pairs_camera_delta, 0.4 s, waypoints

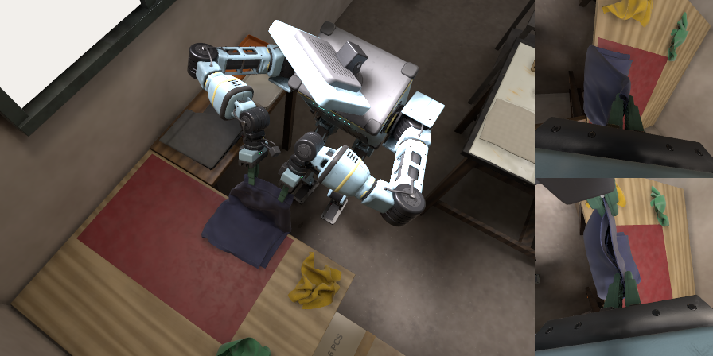R -46 7 1210, -4 87 50, -45 43 -78, 6. L 49 61 1184, -34 73 60, -44 44 -78, 5. Base. Camera 1364, 0 -44 -90

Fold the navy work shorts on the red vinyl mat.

R: position x=-23 y=+55 z=+6 rotation rx=+6.7 ry=+3.1 rz=-2.6 grip=+1 | L: position x=-21 y=+54 z=+7 rotation rx=+6.7 ry=+3.1 rz=-2.6 grip=-5 | base forward=+0 left=+0 turn_left=+0.0
